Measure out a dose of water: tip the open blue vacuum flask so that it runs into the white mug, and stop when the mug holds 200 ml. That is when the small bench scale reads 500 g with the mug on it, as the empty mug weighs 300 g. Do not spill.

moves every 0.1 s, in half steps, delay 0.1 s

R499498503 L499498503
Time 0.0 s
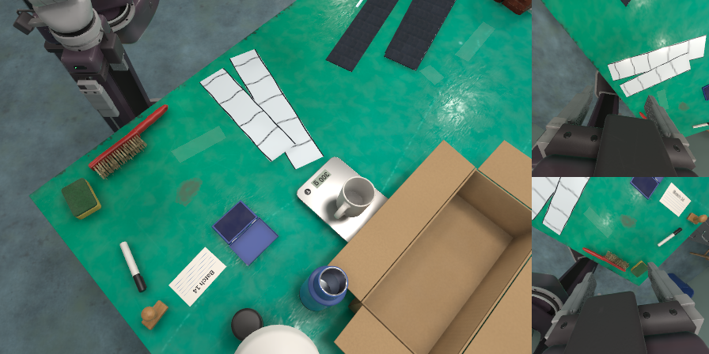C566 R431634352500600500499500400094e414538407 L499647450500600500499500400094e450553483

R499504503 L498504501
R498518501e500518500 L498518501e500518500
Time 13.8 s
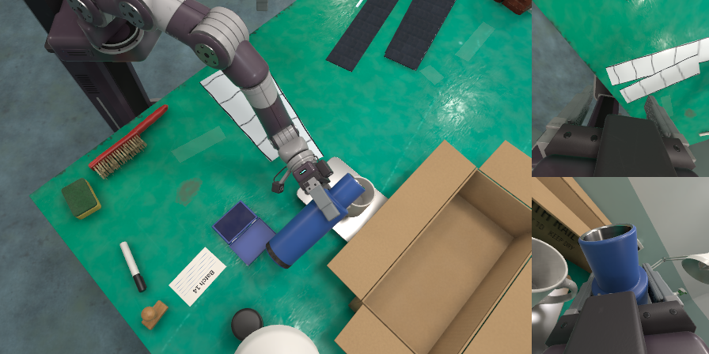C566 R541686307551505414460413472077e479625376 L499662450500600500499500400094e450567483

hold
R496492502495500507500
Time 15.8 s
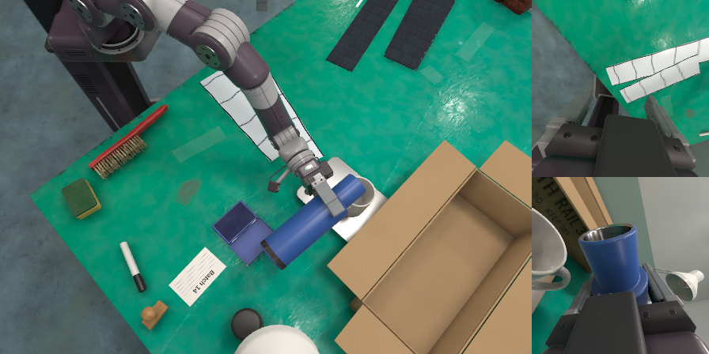C566 R541685307550502413483402488077e479626376 L499662450500600500499500400094e450567483

hold
R496494502
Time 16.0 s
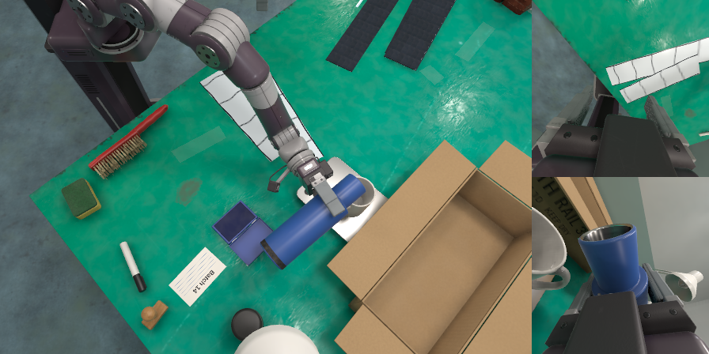C566 R541685306550502413483402489077e479626376 L499662450500600500499500400094e450567483

R497494504497500504500
hold
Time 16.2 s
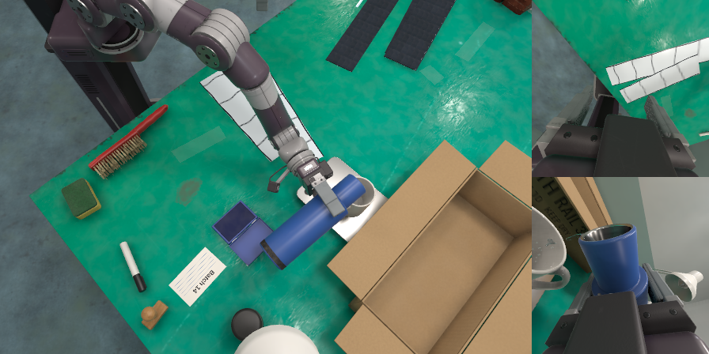C566 R541685306550502413483402489077e479626376 L499662450500600500499500400094e450567483

hold
hold
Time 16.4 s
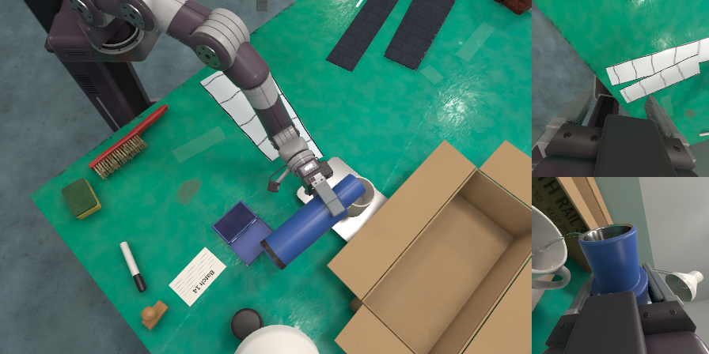C566 R541685307550502413484402489077e479626376 L499662450500600500499500400094e450567483

hold
hold
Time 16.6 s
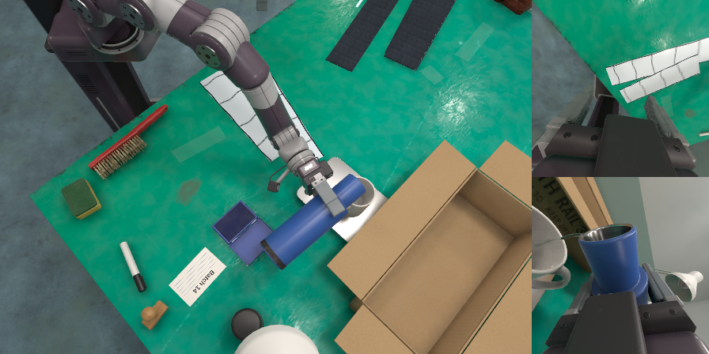C566 R541685307550502413484402489077e479626376 L499662450500600500499500400094e450567483

hold
hold
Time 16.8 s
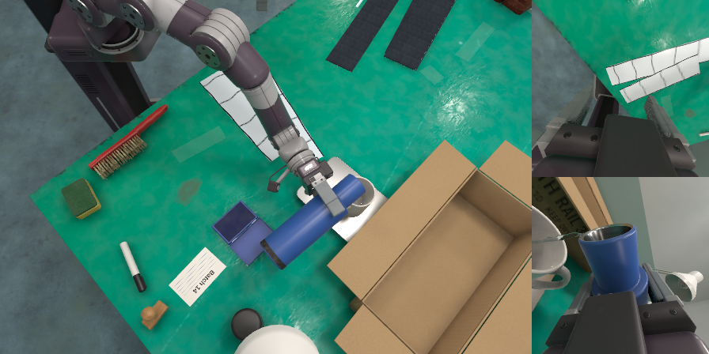C566 R541685307550502413484402489077e479626376 L499662450500600500499500400094e450567483

hold
hold
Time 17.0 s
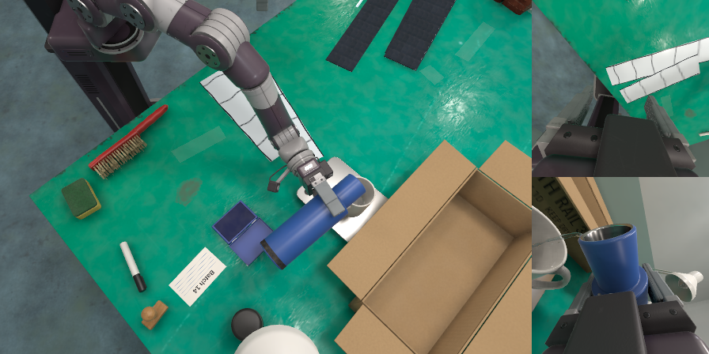C566 R541685307550502413484402489077e479626376 L499662450500600500499500400094e450567483

hold
R497492504496500505500
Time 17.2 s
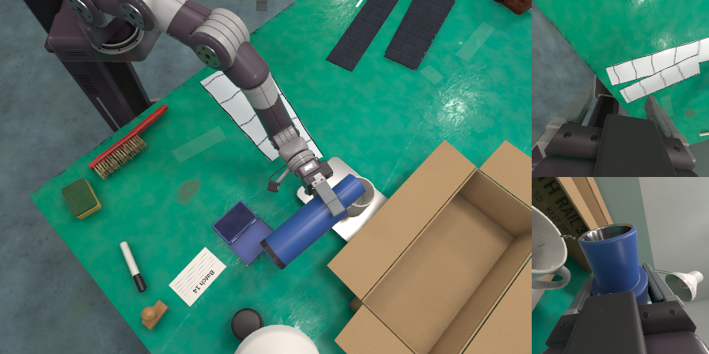C566 R541685307550502413484402489077e479626376 L499662450500600500499500400094e450567483

R497490504494500506500
R497490504495500507500
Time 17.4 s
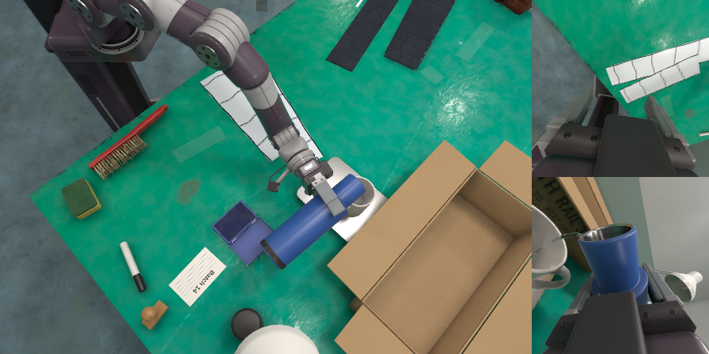C566 R541685307550502413484402489077e479626377 L499662450500600500499500400094e450567483

R496490502495500507500
R498490501
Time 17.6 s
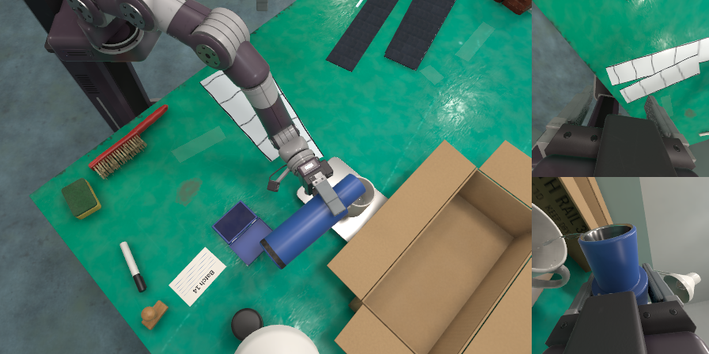C566 R541684307549502413486401490077e479626377 L499662450500600500499500400094e450567483

hold
R499492503496500505500
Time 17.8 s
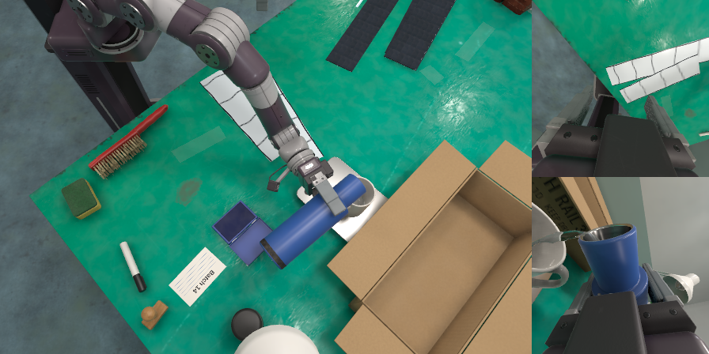C566 R541684307550501413487401491077e479626377 L499662450500600500499500400094e450567483

hold
hold
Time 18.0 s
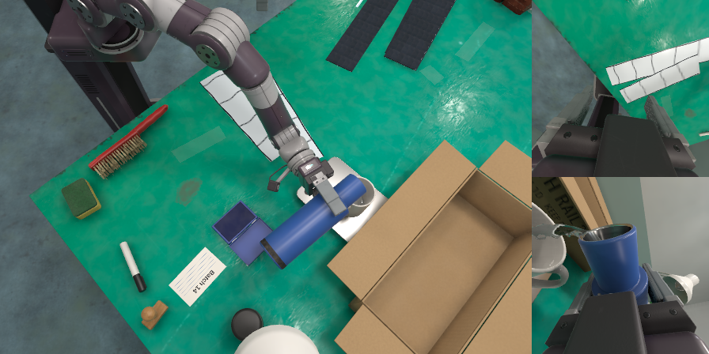C566 R541684307549501413488401491077e479626377 L499662450500600500499500400094e450567483

R497492504
hold
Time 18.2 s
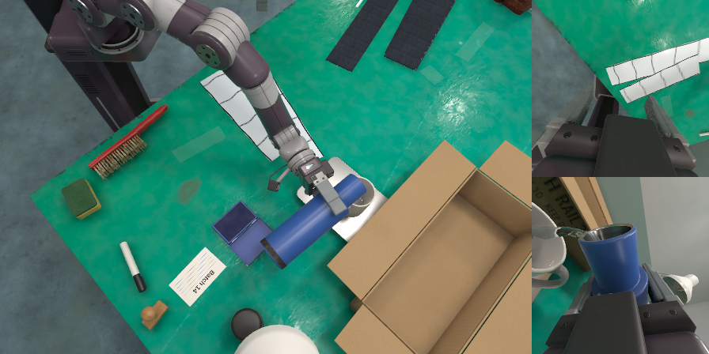C566 R541684307549501413488401491077e479626377 L499662450500600500499500400094e450567483

hold
hold
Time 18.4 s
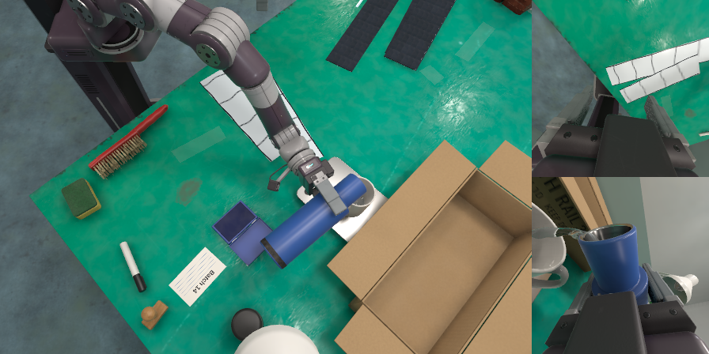C566 R541684307549501413488401491077e479626377 L499662450500600500499500400094e450567483

hold
hold
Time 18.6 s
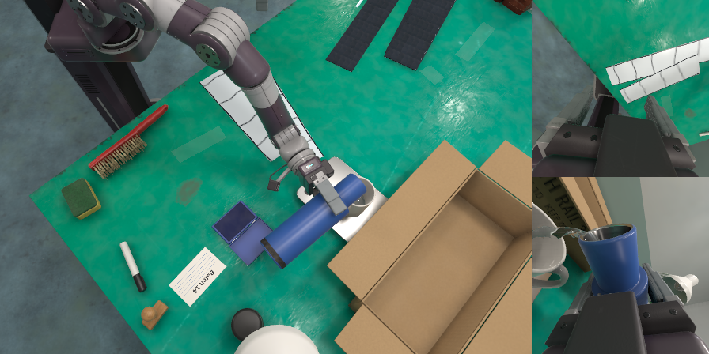C566 R541684307549501413488401491077e479626377 L499662450500600500499500400094e450567483

R497496504
hold
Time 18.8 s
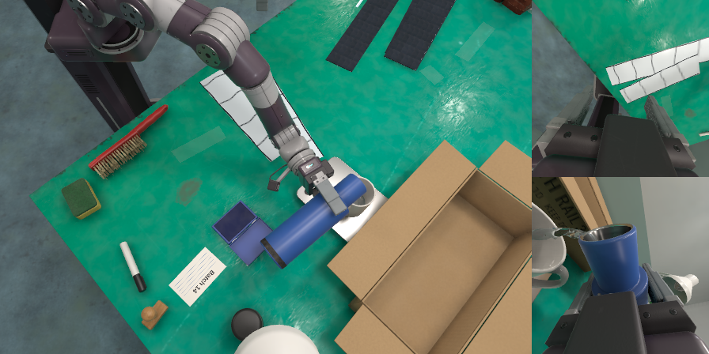C566 R541684307549501413488401491077e479626377 L499662450500600500499500400094e450567483

hold
hold
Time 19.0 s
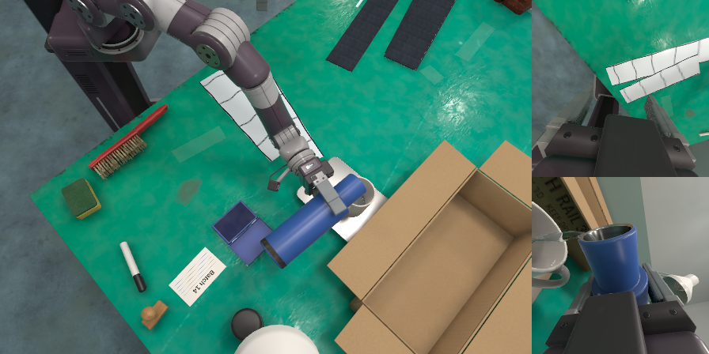C566 R541684307549501413488401491077e479626377 L499662450500600500499500400094e450567483

hold
hold
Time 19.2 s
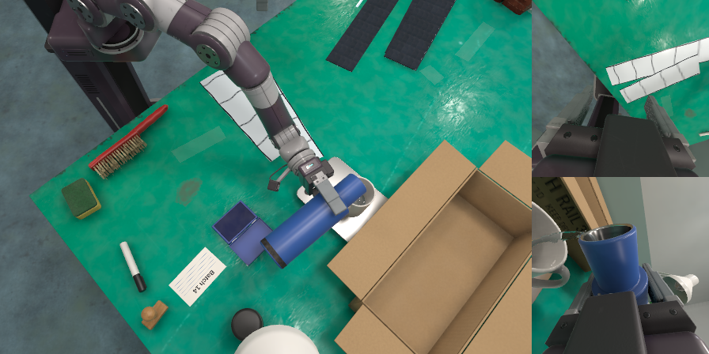C566 R541684307549501413488401491077e479626377 L499662450500600500499500400094e450567483

hold
hold
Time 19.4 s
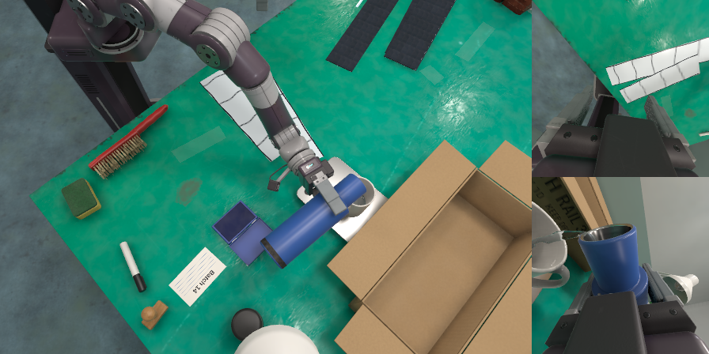C566 R541684307549501413488401491077e479626377 L499662450500600500499500400094e450567483

hold
hold
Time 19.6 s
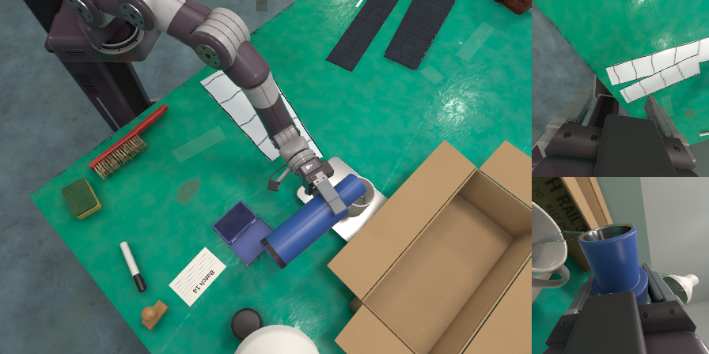C566 R541684307549501413488401491077e479626377 L499662450500600500499500400094e450567483

hold
hold
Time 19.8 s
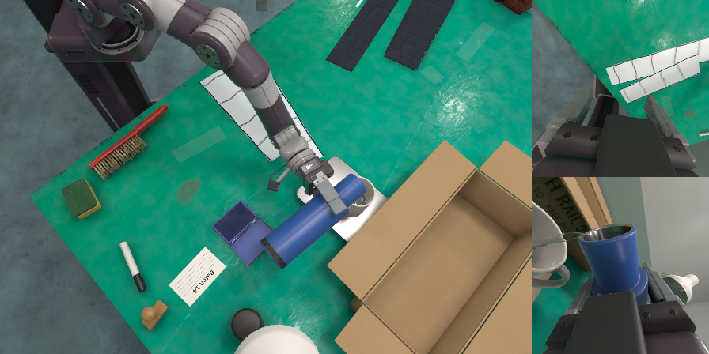C566 R541684307549501413488401491077e479626377 L499662450500600500499500400094e450567483

R498492501496500505500
R498492501495500507500
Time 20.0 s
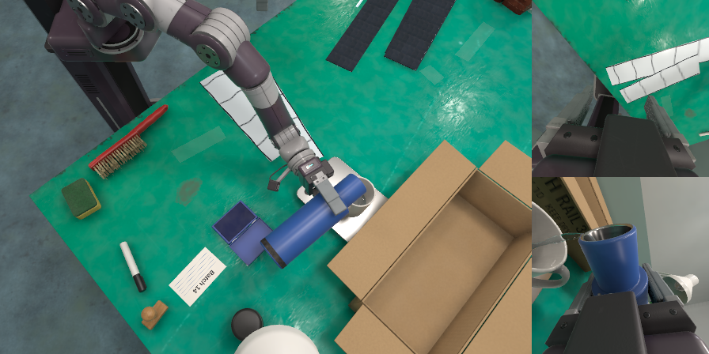C566 R541684307549501413488401492077e479626377 L499662450500600500499500400094e450567483

R497492504495500507500
R497492504495500507500
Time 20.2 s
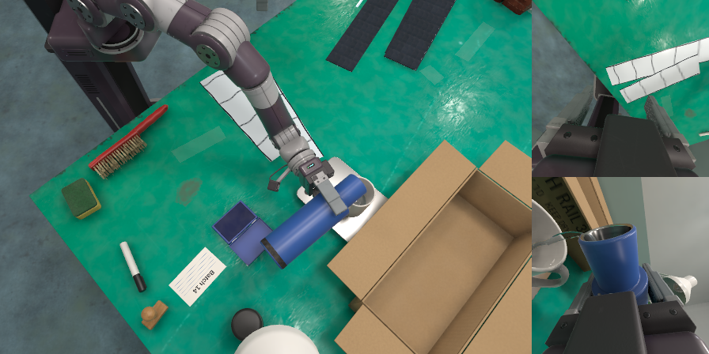C566 R541684307549501413490401493077e479626377 L499662450500600500499500400094e450567483

R497492504494500506500
hold
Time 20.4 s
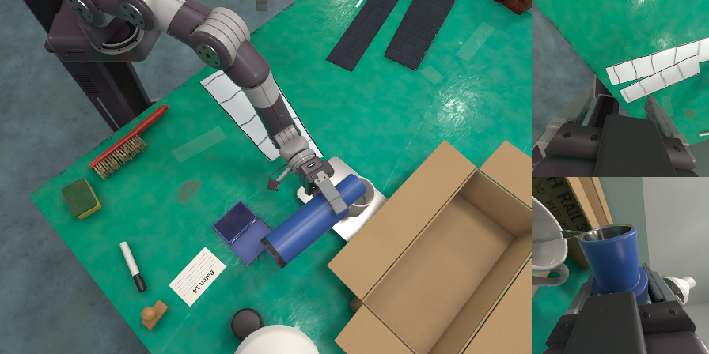C566 R542684307549501413491401494077e479626377 L499662450500600500499500400094e450567483

hold
R496492502497500504500
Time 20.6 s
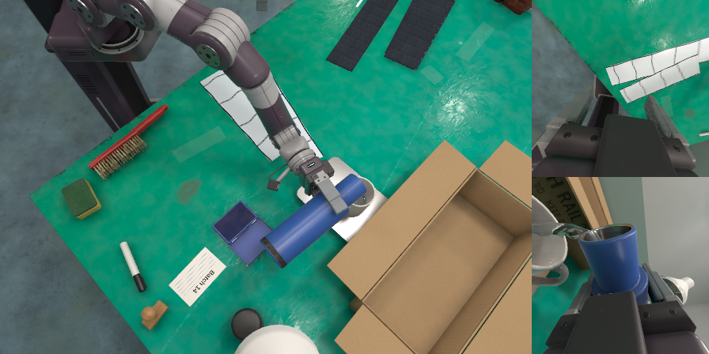C566 R542684307549501413492401495077e479626377 L499662450500600500499500400094e450567483

hold
hold
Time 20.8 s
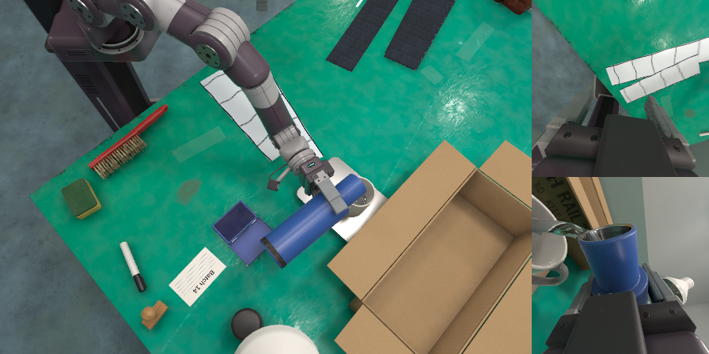C566 R541684307549501413492400495077e479626377 L499662450500600500499500400094e450567483

hold
hold
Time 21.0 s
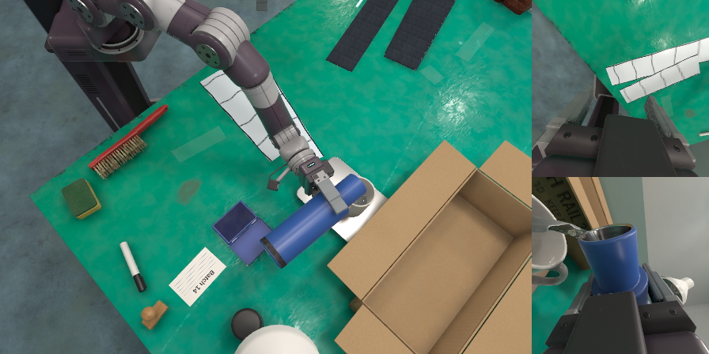C566 R541684307549501413492400495077e479626377 L499662450500600500499500400094e450567483

hold
hold
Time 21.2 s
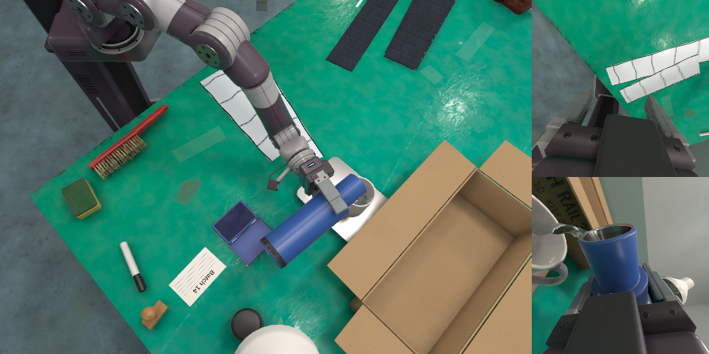C566 R541684307549501413492400495077e479626377 L499662450500600500499500400094e450567483

hold
hold
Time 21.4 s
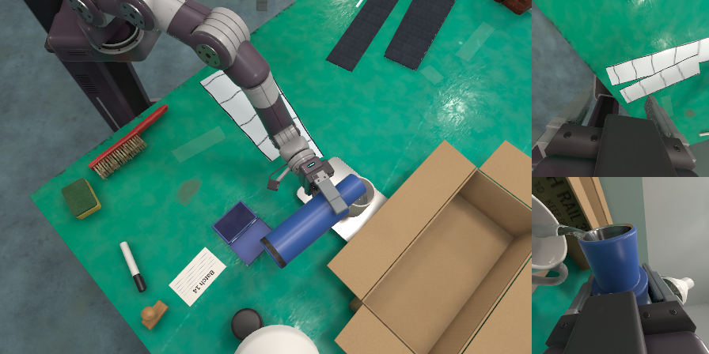C566 R541684307549501413492400495077e479626377 L499662450500600500499500400094e450567483

hold
hold
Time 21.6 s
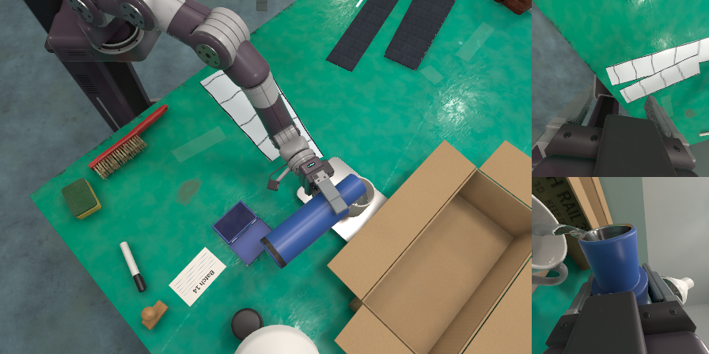C566 R541684307549501413492400495077e479626377 L499662450500600500499500400094e450567483

hold
hold
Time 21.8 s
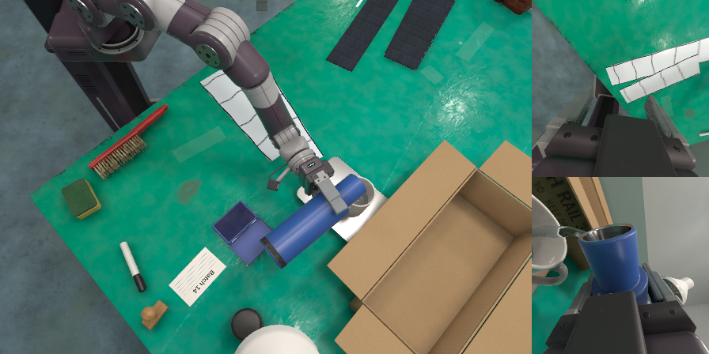C566 R541684307549501413492400495077e479626377 L499662450500600500499500400094e450567483

hold
hold
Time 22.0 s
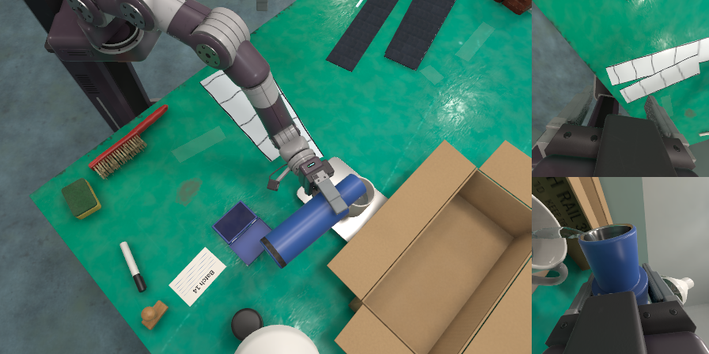C566 R541684307549501413492400495077e479626377 L499662450500600500499500400094e450567483

hold
hold
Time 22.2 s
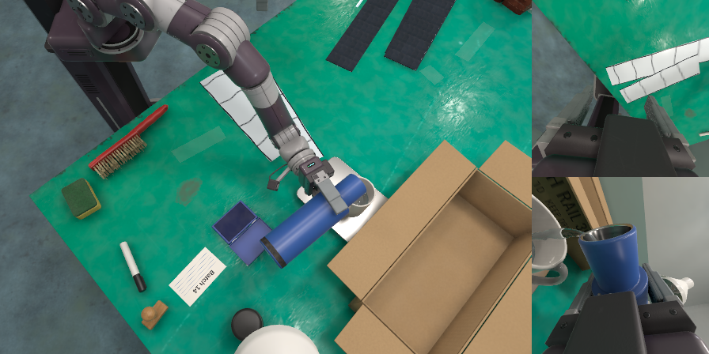C566 R541684307549501413492400495077e479626377 L499662450500600500499500400094e450567483

hold
hold
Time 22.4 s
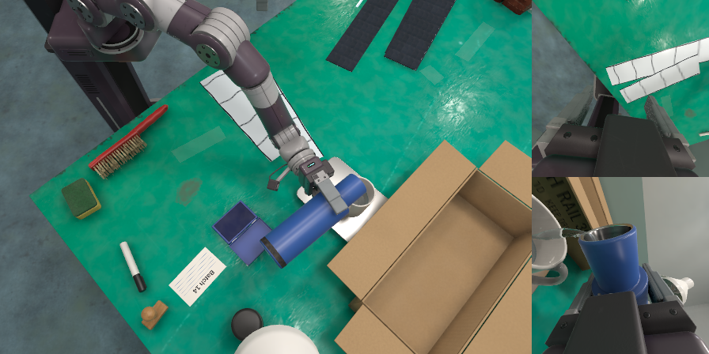C566 R541684307549501413492400495077e479626377 L499662450500600500499500400094e450567483

hold
hold
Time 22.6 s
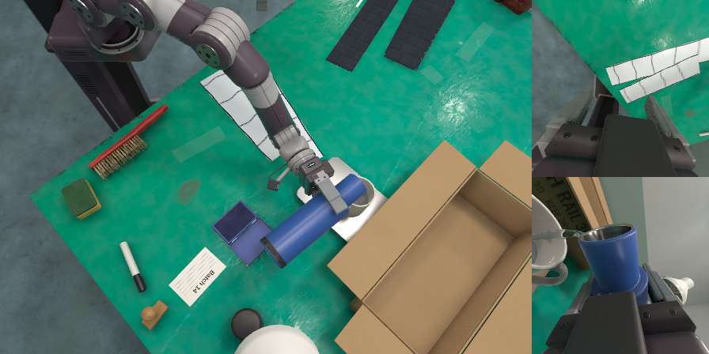C566 R541684307549501413492400495077e479626377 L499662450500600500499500400094e450567483

hold
hold
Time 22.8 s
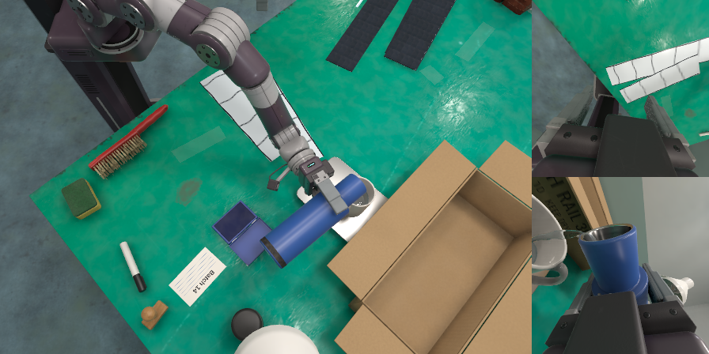C566 R541684307549501413492400495077e479626377 L499662450500600500499500400094e450567483

hold
hold
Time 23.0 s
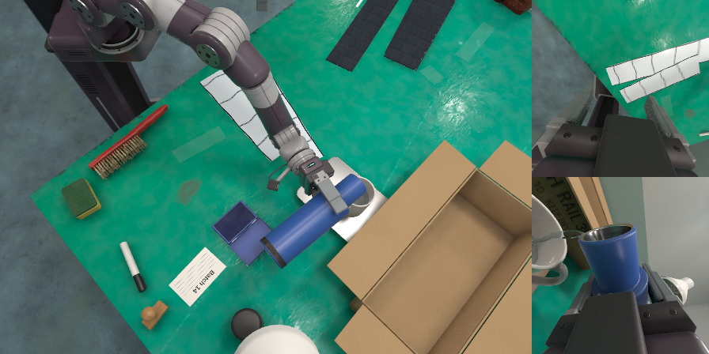C566 R541684307549501413492400495077e479626377 L499662450500600500499500400094e450567483

hold
hold
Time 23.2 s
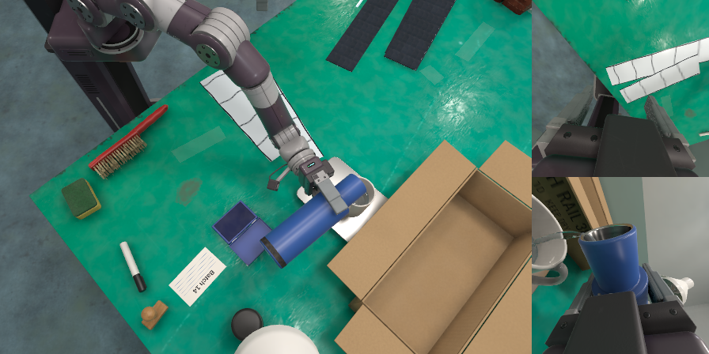C566 R541684307549501413492400495077e479626377 L499662450500600500499500400094e450567483

hold
hold
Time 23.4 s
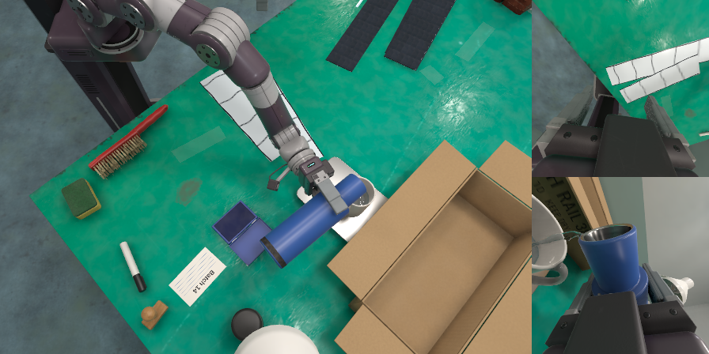C566 R541684307549501413492400495077e479626377 L499662450500600500499500400094e450567483

hold
hold
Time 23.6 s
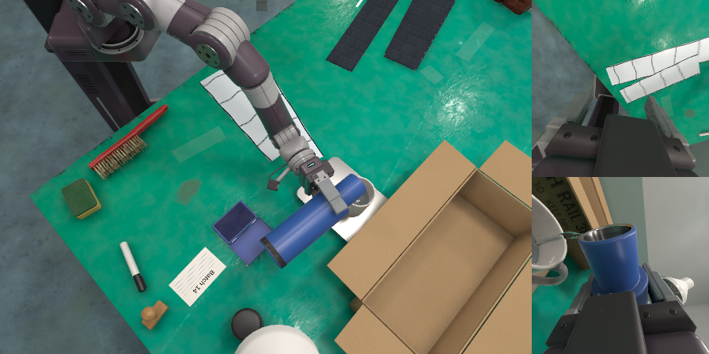C566 R541684307549501413492400495077e479626377 L499662450500600500499500400094e450567483

hold
hold
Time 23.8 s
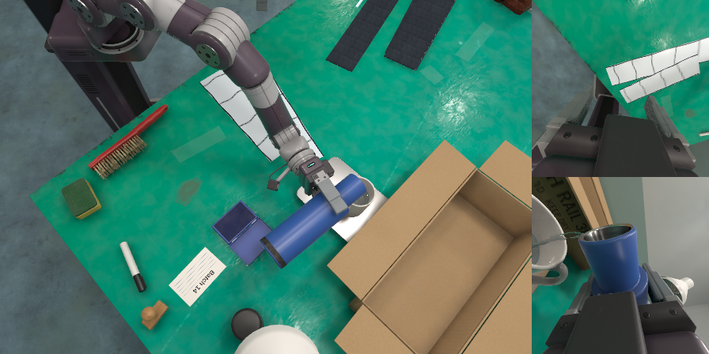C566 R541684307549501413492400495077e479626377 L499662450500600500499500400094e450567483

hold
hold
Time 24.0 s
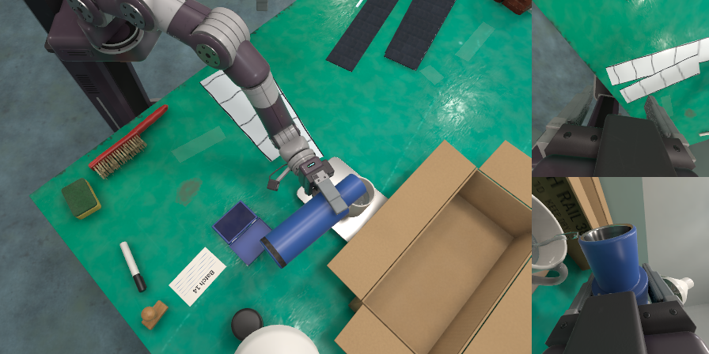C566 R541684307549501413492400495077e479626377 L499662450500600500499500400094e450567483

hold
hold
